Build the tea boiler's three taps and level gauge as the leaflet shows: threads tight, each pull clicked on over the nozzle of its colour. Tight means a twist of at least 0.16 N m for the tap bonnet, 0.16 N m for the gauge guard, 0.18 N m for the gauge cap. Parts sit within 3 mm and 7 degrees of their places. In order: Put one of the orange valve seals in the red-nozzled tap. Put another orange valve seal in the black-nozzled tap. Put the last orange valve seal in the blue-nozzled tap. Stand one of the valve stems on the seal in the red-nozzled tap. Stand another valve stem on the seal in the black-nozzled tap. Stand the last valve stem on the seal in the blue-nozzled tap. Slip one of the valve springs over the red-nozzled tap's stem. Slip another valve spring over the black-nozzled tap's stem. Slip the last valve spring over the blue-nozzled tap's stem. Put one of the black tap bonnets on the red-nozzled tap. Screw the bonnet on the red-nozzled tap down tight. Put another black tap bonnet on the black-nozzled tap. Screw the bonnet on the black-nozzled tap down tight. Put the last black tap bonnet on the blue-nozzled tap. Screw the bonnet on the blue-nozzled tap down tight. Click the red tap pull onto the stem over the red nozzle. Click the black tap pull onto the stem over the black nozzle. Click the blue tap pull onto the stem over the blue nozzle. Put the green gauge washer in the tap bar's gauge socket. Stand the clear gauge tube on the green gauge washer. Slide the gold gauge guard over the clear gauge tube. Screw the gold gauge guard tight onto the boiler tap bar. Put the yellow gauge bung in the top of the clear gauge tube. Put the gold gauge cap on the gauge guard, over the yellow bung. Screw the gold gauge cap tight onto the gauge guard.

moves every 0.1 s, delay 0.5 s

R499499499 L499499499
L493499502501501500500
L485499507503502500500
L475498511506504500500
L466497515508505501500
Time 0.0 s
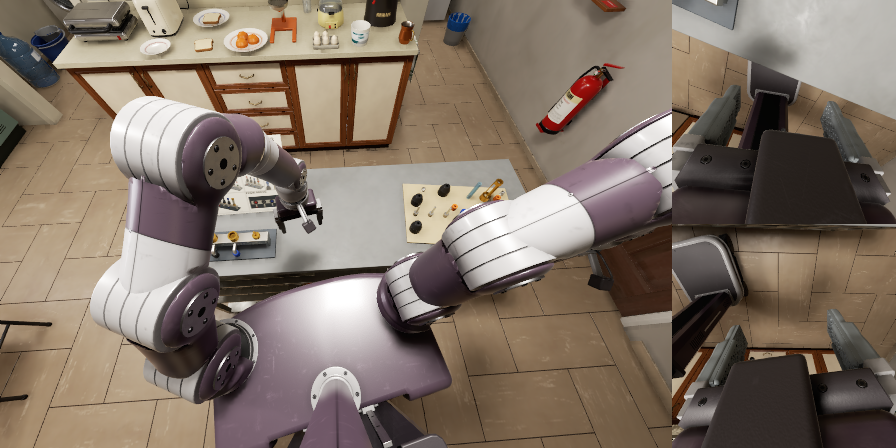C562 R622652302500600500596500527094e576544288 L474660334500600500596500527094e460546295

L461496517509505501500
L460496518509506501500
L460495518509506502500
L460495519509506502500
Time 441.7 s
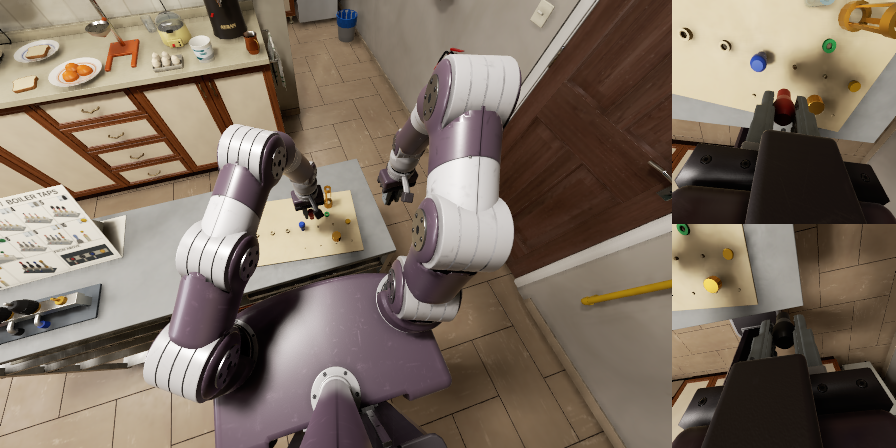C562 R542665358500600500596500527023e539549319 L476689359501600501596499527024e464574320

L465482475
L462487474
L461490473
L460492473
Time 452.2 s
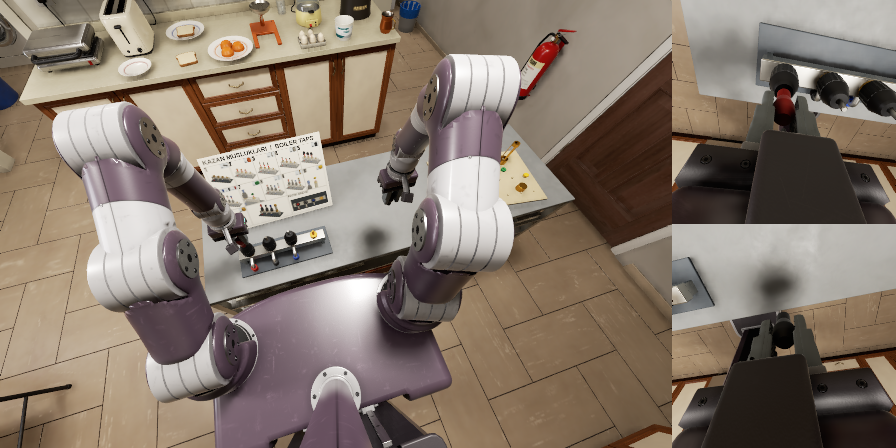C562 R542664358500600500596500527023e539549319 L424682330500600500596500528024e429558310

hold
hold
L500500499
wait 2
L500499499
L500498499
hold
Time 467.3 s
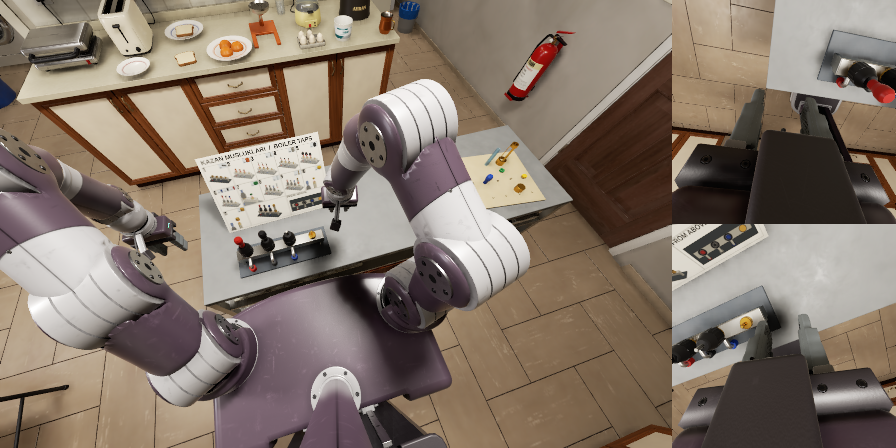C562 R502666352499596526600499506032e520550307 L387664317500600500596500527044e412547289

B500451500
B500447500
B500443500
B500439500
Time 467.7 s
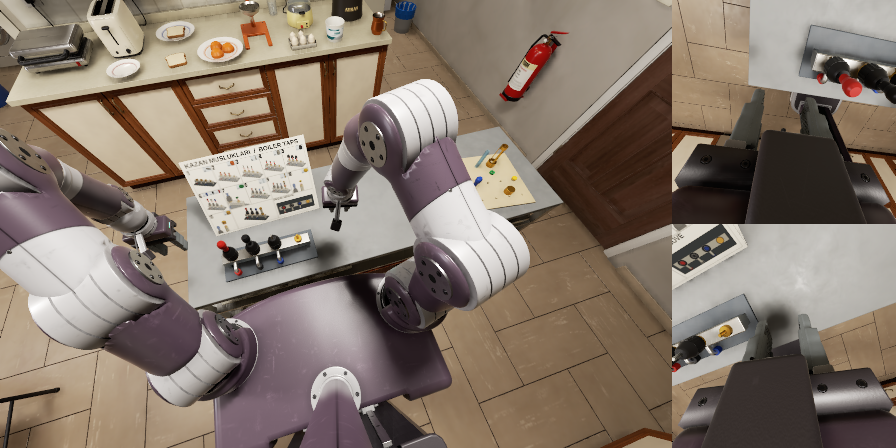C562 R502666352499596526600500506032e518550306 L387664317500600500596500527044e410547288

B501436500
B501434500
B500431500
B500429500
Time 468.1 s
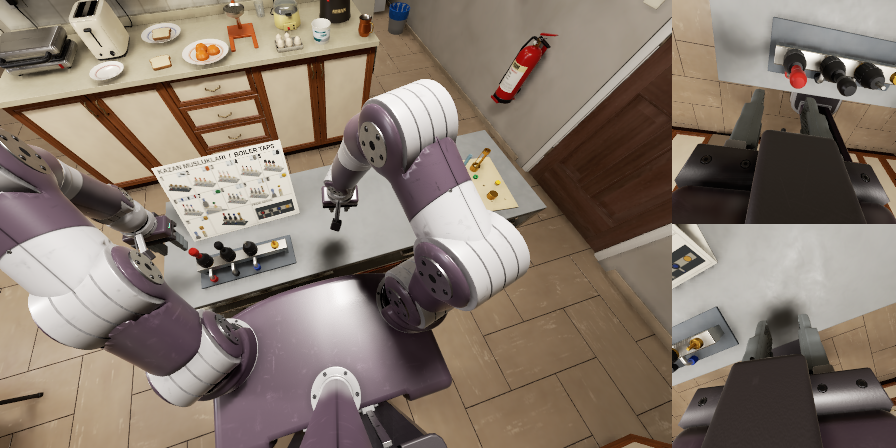C562 R502666352499596526600500506032e517550306 L387664317500600500596500527044e409547288

B501428500
B501427500
B500427500
B500428500
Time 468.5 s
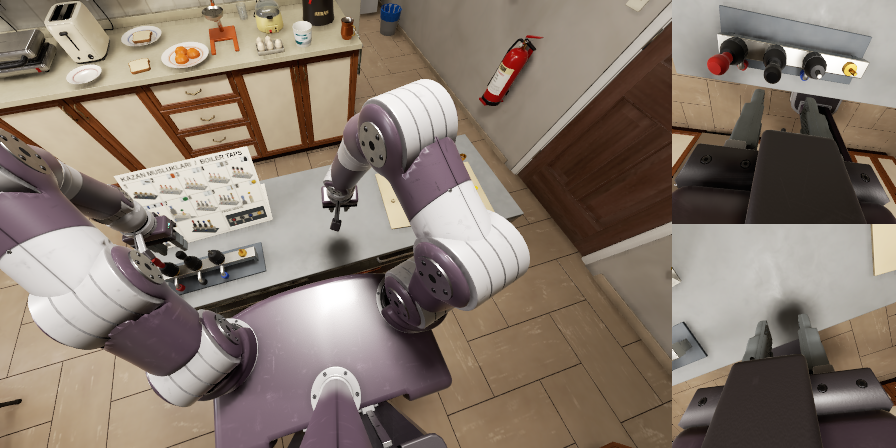C562 R502666352499597526600500506032e516550306 L386664317500600500596500527044e408547288

B500428500
B501429500
B501430500
B500433500
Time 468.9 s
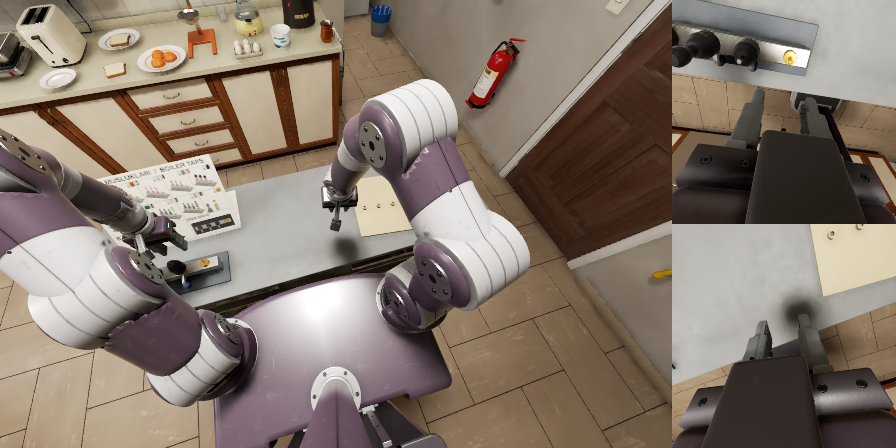C562 R501666352499596526600500506032e515550306 L386664317500600500596500527044e407547288

B500435500
B500438500
B500441500
B501446500
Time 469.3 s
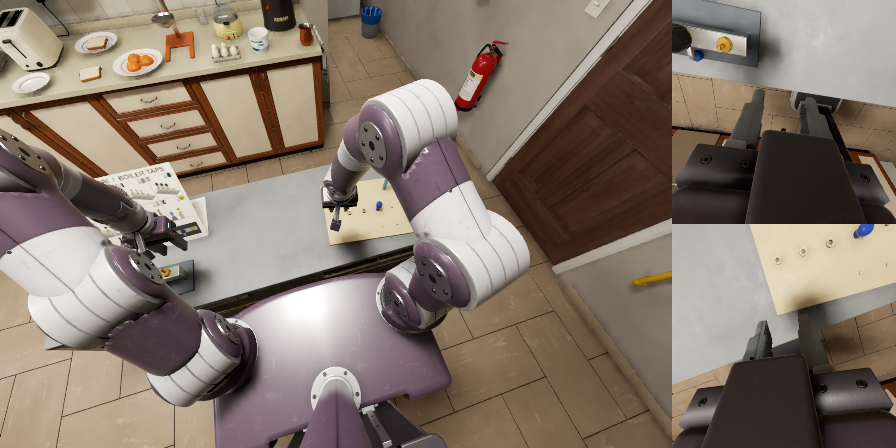C562 R501666352499596526600500506032e515550306 L386664317500600500596500527044e407547288

B501450500
B500455500
B500459500
B500464500
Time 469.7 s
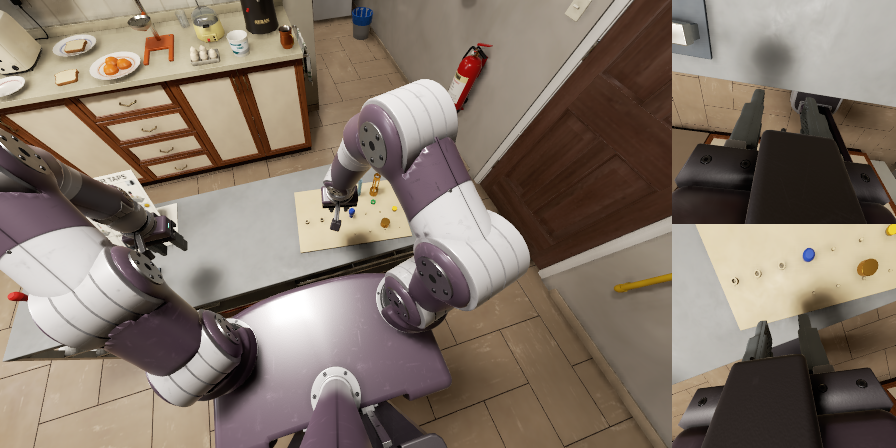C562 R501666352499597526600500506032e516550306 L386664317500600500596500527044e408547288

B500470500
B500475500
B500481500
B500487500
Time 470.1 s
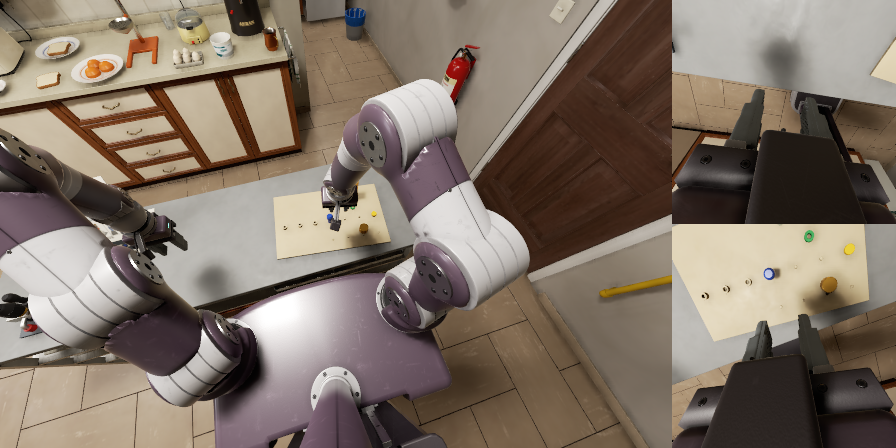C562 R501667352498597526600500506032e516550306 L386664317500600500596500527044e408548288

B500493500
hold
hold
R499505504501500500500
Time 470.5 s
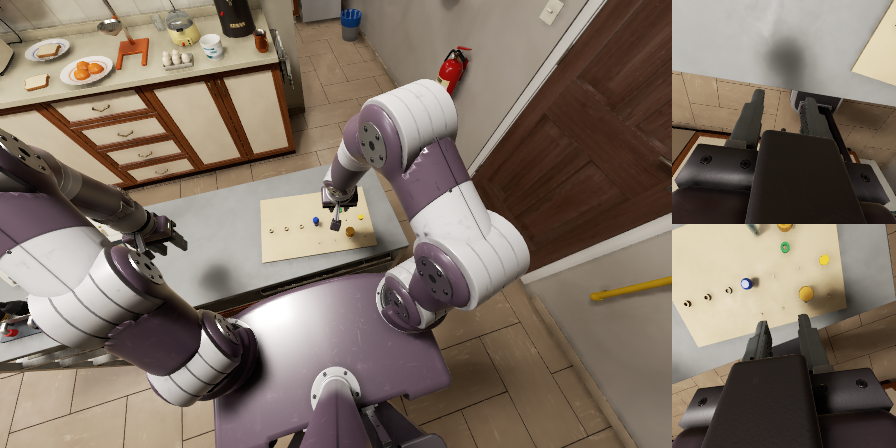C562 R501666352498597526600500506032e517550306 L386663317500600500596500527044e409547288

R500512510502500500500
R501519515503500500500
R501523518504500501503
R501524519504500501500
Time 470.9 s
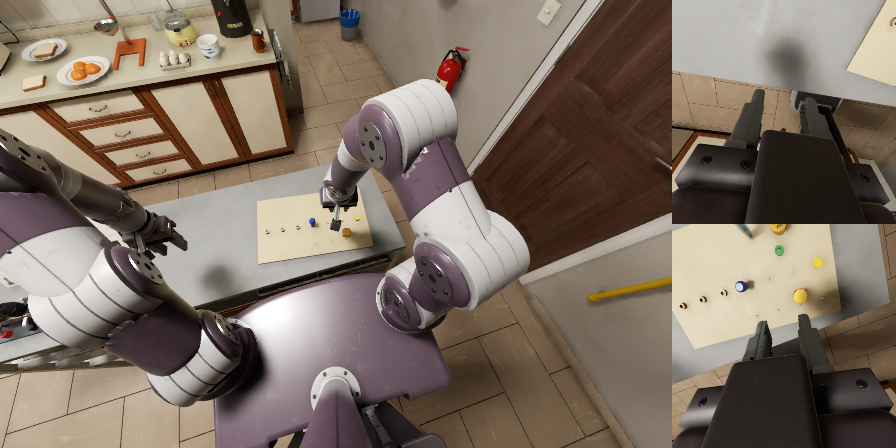C562 R501666352499597526600500506032e519550307 L386664317500600500596500527044e411547289

R500523519505500500496
R499523520505500500500
R500524520505500501497
R500525520505500501500
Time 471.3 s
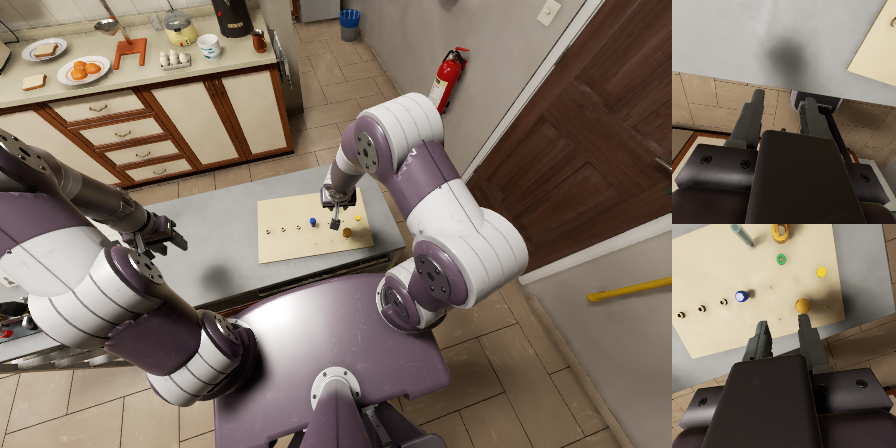C562 R501673357499596529600499506032e518556309 L386664317500600500596500527044e411547289

R500525518504500500500
R500526515503500500500
R500528512e498530510 Le499500500
R500529510e497529512 Le500500501
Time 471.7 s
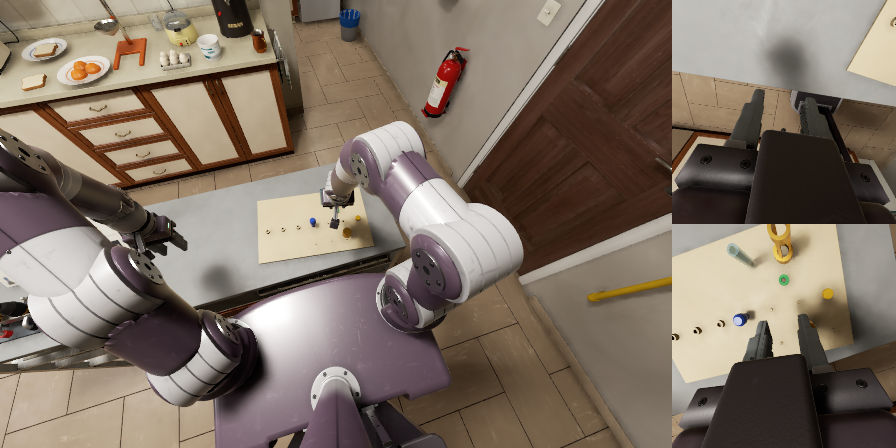C562 R501684366498594534600499506030e518569313 L386664317500600500596500527044e411547289

R500528509e498528510 Le500500501
R501523506e499524506 Le500500501
R501516504e500517504
R501507502e500509501 Le501502500
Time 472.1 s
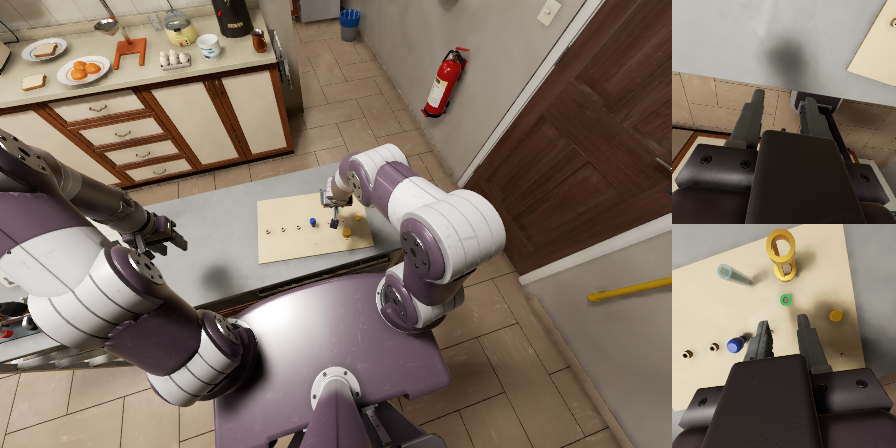C562 R500696374498592538600499506030e517583317 L386664317500600500596500527044e411547289

Re500503500
hold
hold
R501503500
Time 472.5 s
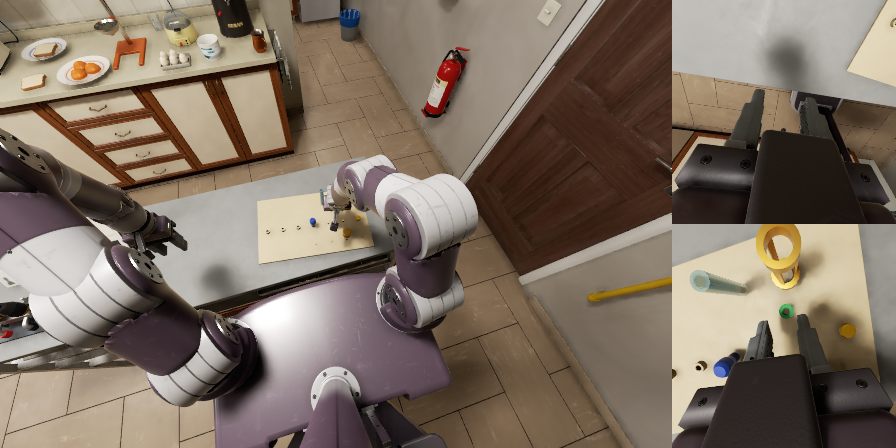C562 R500708377498592538600499506030e516595321 L386664317500600500596500527044e411547288

R501506502
R501508504
R501510504
R501511504501500501500
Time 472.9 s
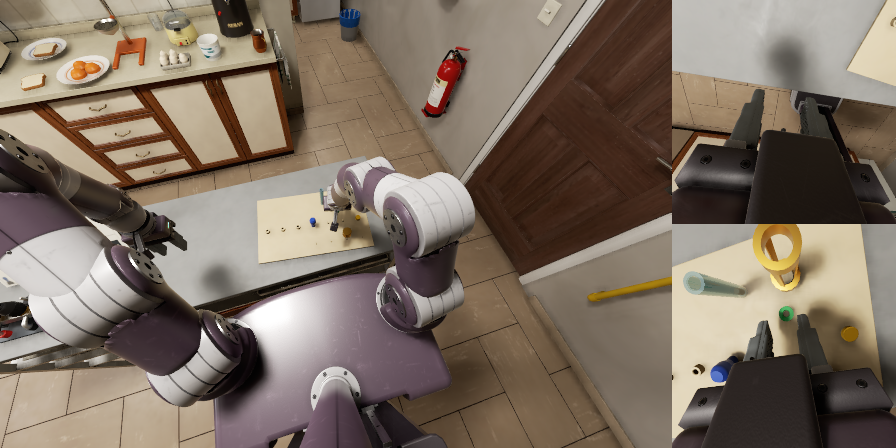C562 R500708378498592539600499506030e516596322 L386663317500600500596500527044e411547289

R501511504
R501510504
R501510504
R501508503
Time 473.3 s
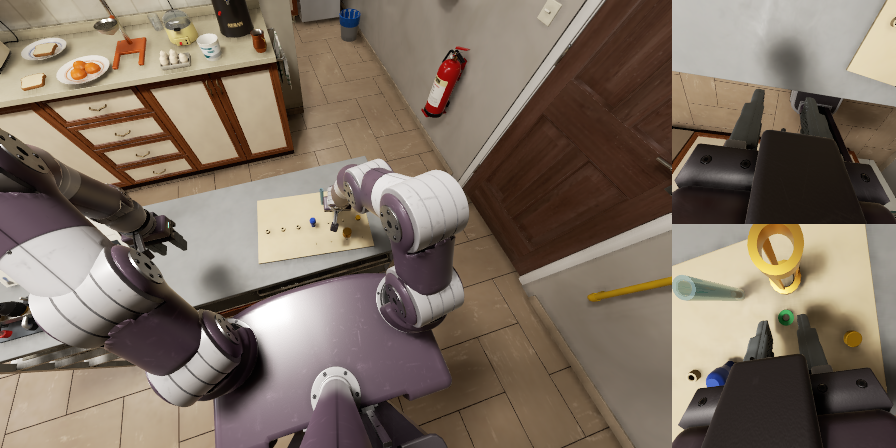C562 R500712379498592539600499506030e516599323 L386663317500600500596500527044e411547288

R501505503
hold
hold
R501500499500500500497
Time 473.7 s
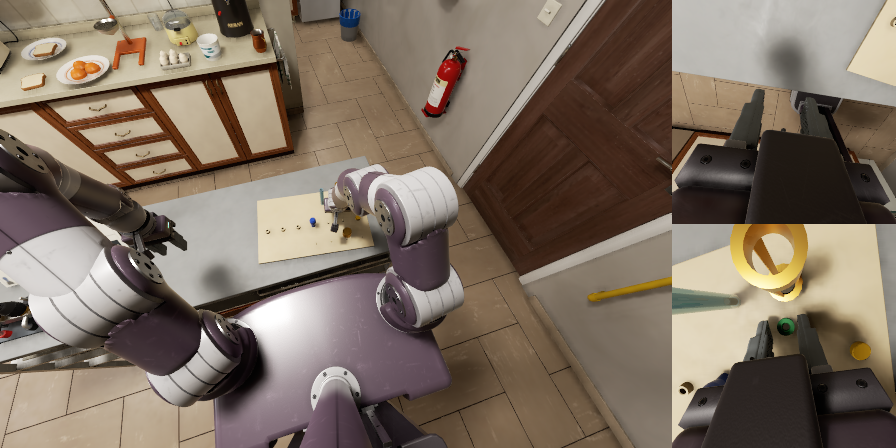C562 R500717381498592539600500506030e516604324 L386663317500600500596500527044e411547288

hold
R501500498500500500497
hold
R501500499500500500497
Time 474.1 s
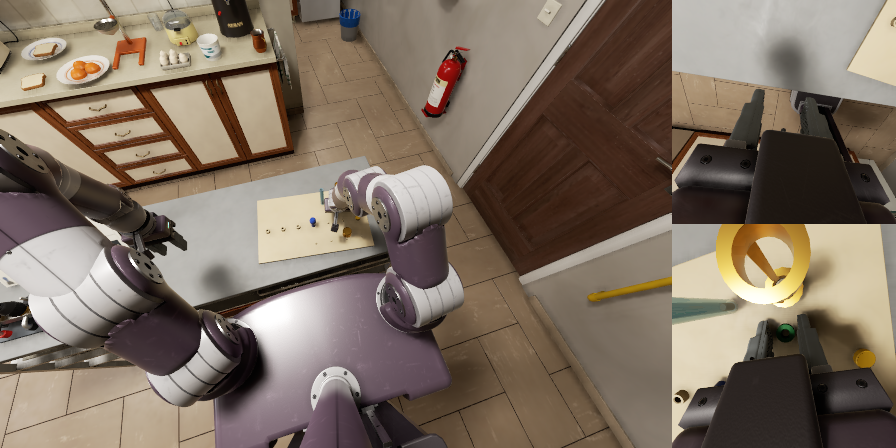C562 R500719383498592540600500506030e516607325 L386663317500600500596500527044e411547289

hold
R501500499500500500497
hold
R501500499500500500497
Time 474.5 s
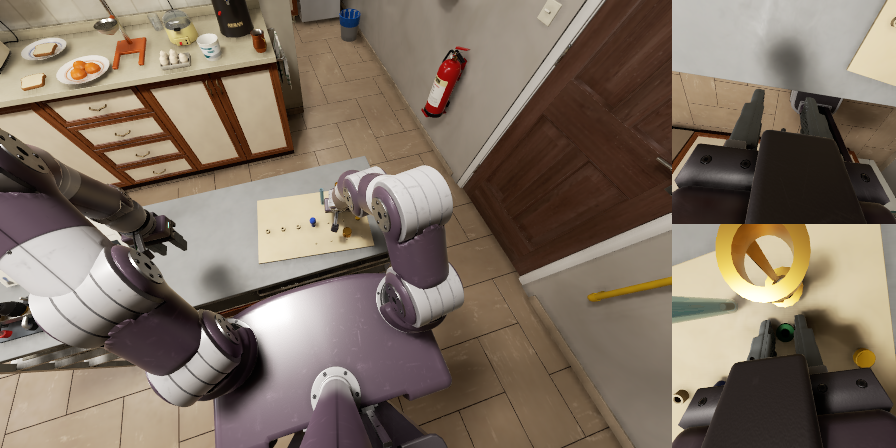C562 R500719382498592540600500506025e516607325 L386663317500600500596500527044e411547288

hold
R501500499500500500497
hold
hold
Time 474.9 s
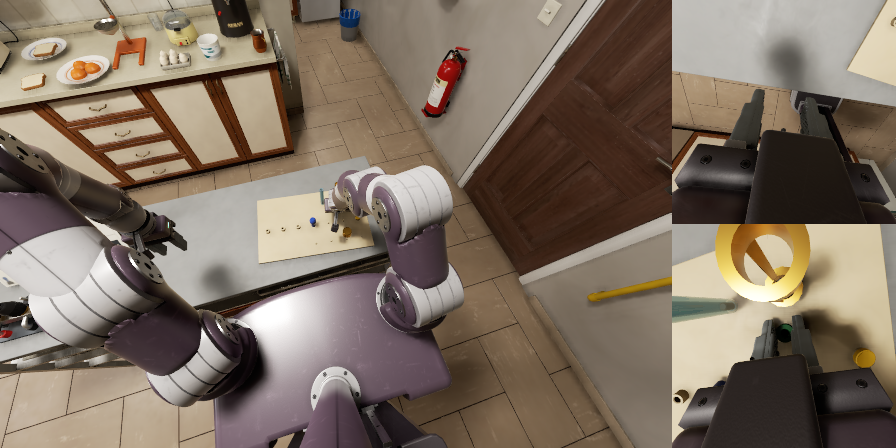C562 R500719382498592540600500506019e516607325 L386663317500600500596500527044e411547289

R501492499499500500497
R501483499 L502499500
R502473498 L508501503
R504468495500499500500 L516504507
R507466492 L524506511
R509466490 L530507514
R512468489 L532508515
R514471488 L532508515
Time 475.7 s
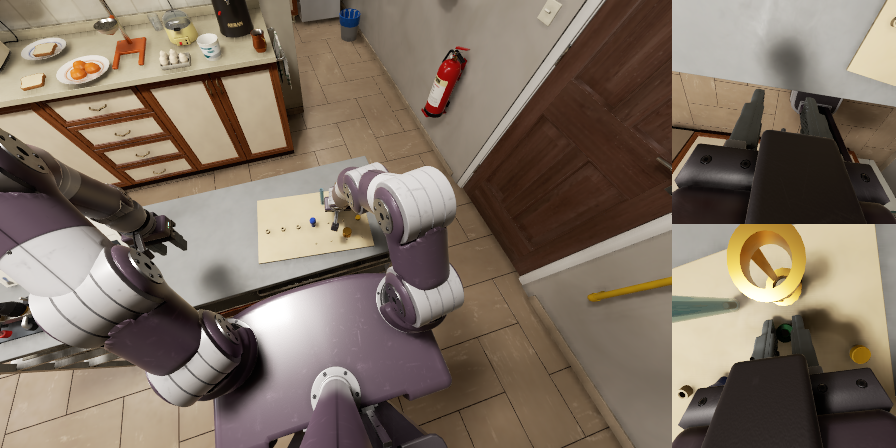C562 R501716382498592539600500506019e516603325 L386663317500600500596500527044e412547288

R518474488499498500500 L532508515
R523476489499496500500 L532509515
R526478490500496500500 L532509516
R527478490500496500500 L532509517
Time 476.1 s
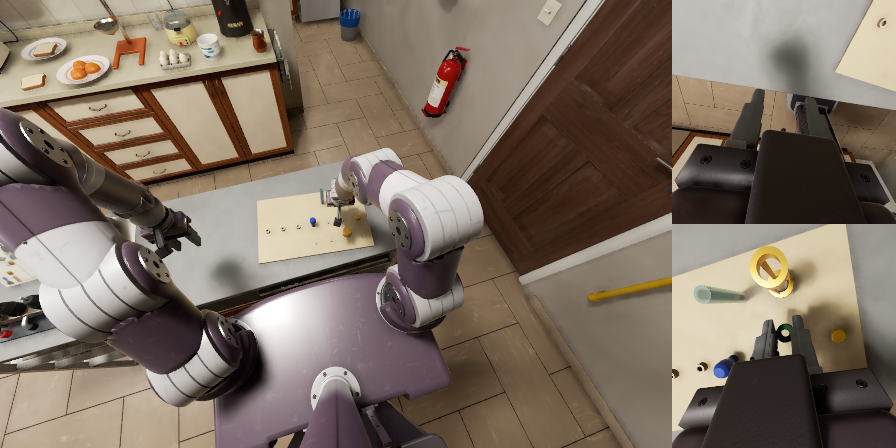C562 R503701379497592539600500507019e518590322 L396666322500600500596500527044e416548293

R527478490500496500500 L532509516
R526478490500496500500 L532509516
R525478490500496499500 L532509516
R526478490499496499500 L532509516
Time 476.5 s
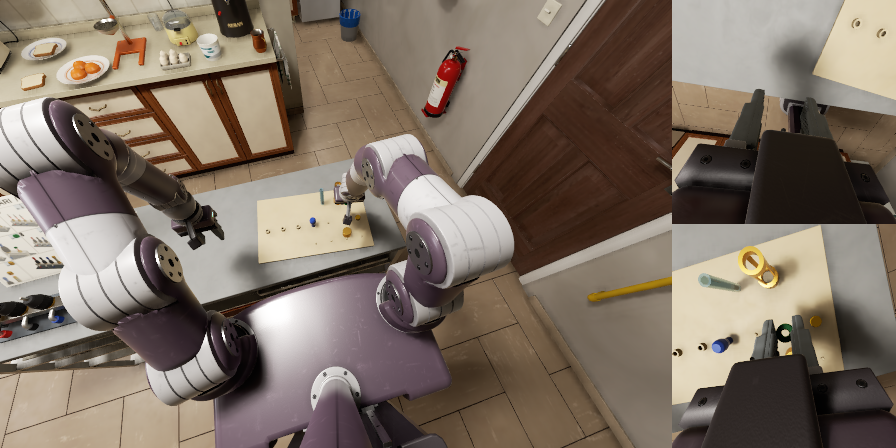C562 R510690374495592539599501510019e524577317 L409670328500600499596501527044e423551300

R527478490499496499500 L532509516
R526478491500496500500 L532508516
R526478491500496500500e514479493 L531509514
R525478490500497499500e513480494 L531510514e510506507
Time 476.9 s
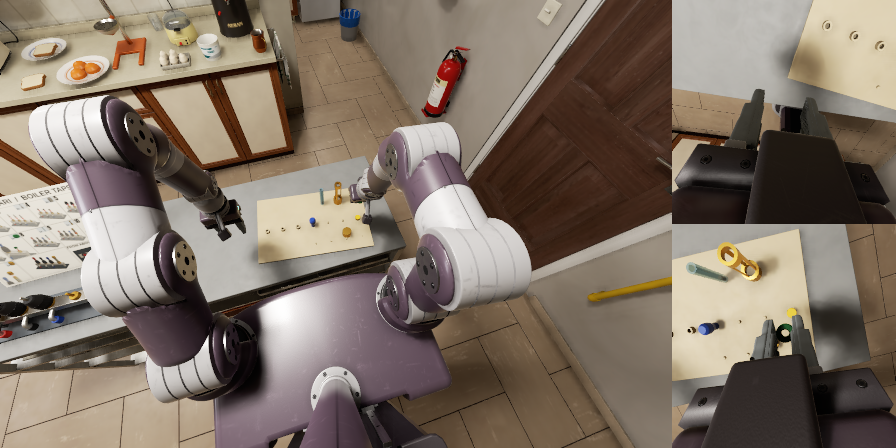C562 R521681370492592539599501517019e531567313 L423675336499600499596501527044e431554307

R520483492500498499500e510483497 L531510515e520514510
R513489494500498500500e507489499 L531510516e512509505
R507493497e504494500 L531509517e520514509
Re501498501 L531510516
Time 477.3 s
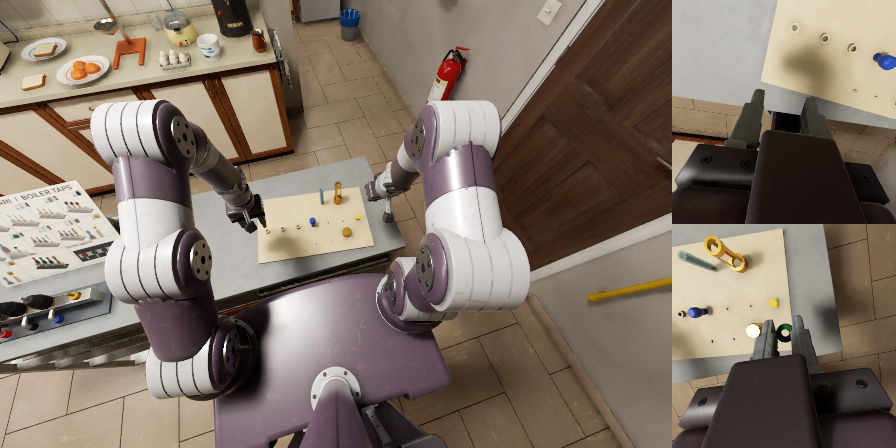C562 R532671366490592538597501523019e537557311 L437679343499600500596501527044e440559312

L531510515
L530511514
L527515514
L523520512
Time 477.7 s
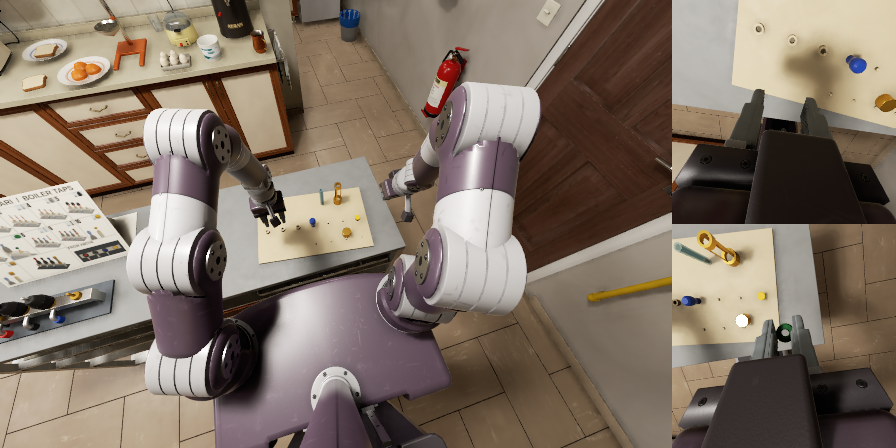C562 R541665363489592538596501527019e542550308 L450684350500600500596500527044e449565317

L521524512
L519525512
L515520509
L510514506
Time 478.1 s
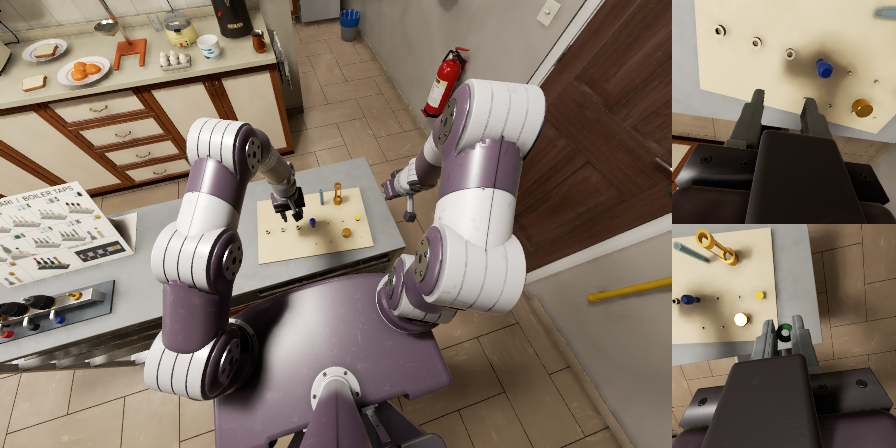C562 R541664363489592538596501527019e542550308 L464689357499600499596501527044e458573320

L505507502
hold
hold
hold
